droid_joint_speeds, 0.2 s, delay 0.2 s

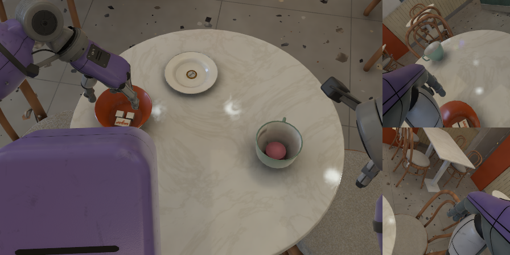R joints 145 10 -74 79 -109 99 -115, 581 40 1084, 0 0 -100, 100 0 0, 96, tips 15 -12 123, 21 106 124, 4 106 125, -13 107 122. L joints -20 70 70 101 110 -82 -53, 364 483 863, 0 1 -100, -70 71 0, 49, tips 15 -3 125, 15 -91 126, 7 -44 73, -10 -40 65. Torso joints 280. Camera 188 -54 1654, 29 43 -85, 82 -57 0

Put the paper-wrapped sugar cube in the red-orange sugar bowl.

[0.00, 0.00, 0.00, 0.00, 0.00, 0.00, 0.00, 0.00, 0.000, 0.000, 0.000, 0.000, 0.000, 0.000, 0.000, 0.000, 0.000, 0.000, 0.000, 0.000, 0.13, -0.01, 0.34, 0.11, 0.09, -0.38, 0.27, 0.40, 0.000, 0.000, 0.000, 0.000, 0.000, 0.000, 0.000, 0.000, 0.000, 0.000, 0.000, 0.000, 0.000]
